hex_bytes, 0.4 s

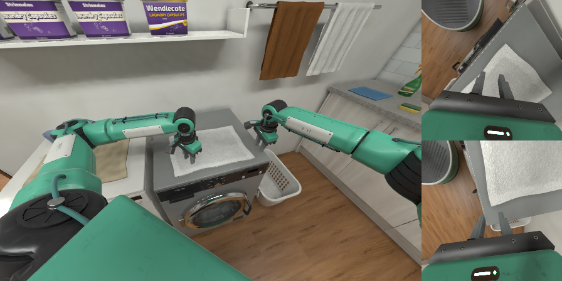R 235 482 484, -2 100 8, -28 -9 96, 31. L -94 478 406, -3 100 4, -76 -5 65, 31. Head 28 42. Camera 1426, 0 67 74, 100 0 0

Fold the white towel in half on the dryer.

8658448AF800800800B879E28D689F7CC7DDBB3B87800800
